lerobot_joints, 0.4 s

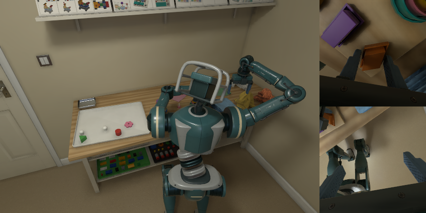R joints 0 121 39 115 -44 105 -137, 285 -303 289, 0 0 -100, 0 -100 0, 110. L joints 92 -10 -89 74 -88 91 131, 402 -142 43, 0 0 -100, 73 -68 0, 43. Torso joints 257. Base. Camera -729 186 909, 81 2 -59, 1 -100 -1
{"right_j1.pos": -0.3, "right_j2.pos": 121.3, "right_j3.pos": 38.9, "right_j4.pos": 114.9, "right_j5.pos": -43.9, "right_j6.pos": 105.3, "right_j7.pos": -137.1, "right_grip.pos": 100, "left_j1.pos": 92.0, "left_j2.pos": -10.2, "left_j3.pos": -88.8, "left_j4.pos": 73.9, "left_j5.pos": -88.4, "left_j6.pos": 91.2, "left_j7.pos": 131.1, "left_grip.pos": 39, "t1.pos": 257.1, "forward.pos": 0.0, "left.pos": 0.0, "turn_left.pos": 0.0}

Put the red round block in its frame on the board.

{"right_j1.pos": -0.2, "right_j2.pos": 121.3, "right_j3.pos": 38.9, "right_j4.pos": 114.9, "right_j5.pos": -43.9, "right_j6.pos": 105.3, "right_j7.pos": -137.1, "right_grip.pos": 100, "left_j1.pos": 94.3, "left_j2.pos": -10.2, "left_j3.pos": -86.8, "left_j4.pos": 73.6, "left_j5.pos": -86.6, "left_j6.pos": 93.3, "left_j7.pos": 131.0, "left_grip.pos": 39, "t1.pos": 257.2, "forward.pos": 0.0, "left.pos": 0.0, "turn_left.pos": 0.0}
